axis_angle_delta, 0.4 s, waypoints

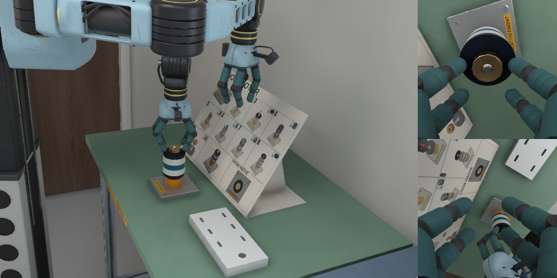R 479 -91 300, 0 0 -100, -66 -76 0, 28, tips 19 -22 131, 19 22 131, -19 22 131, -19 -21 131. L 328 -2 131, 0 0 -100, -100 -7 0, 40, tips 19 28 131, 19 -28 131, -19 -28 131, -19 28 131. Base. Camera 307 -1137 677, 9 90 -42, 100 -8 5

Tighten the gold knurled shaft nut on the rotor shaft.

right position: 0.0 0.0 0.0; rotation: -1.00 -0.07 -0.01 0.1; gripper: 2.8; thumb: 0.0 -0.1 0.0; index: 0.0 0.1 0.0; middle: 0.0 0.0 0.0; ring: 0.0 0.0 0.0
left position: -0.6 0.1 0.0; rotation: 0.00 0.01 1.00 19.1; gripper: 4.0; thumb: 0.0 0.0 0.0; index: 0.0 0.0 0.0; middle: 0.0 0.0 0.0; ring: 0.0 0.0 0.0
